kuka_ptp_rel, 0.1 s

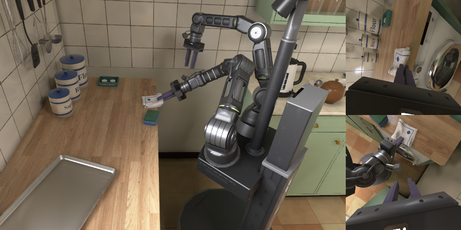R joints -25 19 -23 81 -2 81 -86, 529 -186 175, 2 18 -98, 100 -1 1, 30. L joints -79 69 -48 98 -38 49 27, 562 21 15, 61 60 -52, -37 -36 -86, 5. Torso joints 526. Camera -315 967 824, 52 -63 -58, -75 -66 5

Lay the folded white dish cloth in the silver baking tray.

L: PTP_REL {A1 -0.70, A2 -1.63, A3 -0.69, A4 0.92, A5 -0.57, A6 -0.14, A7 -0.61}
L: GRIP(0.0)
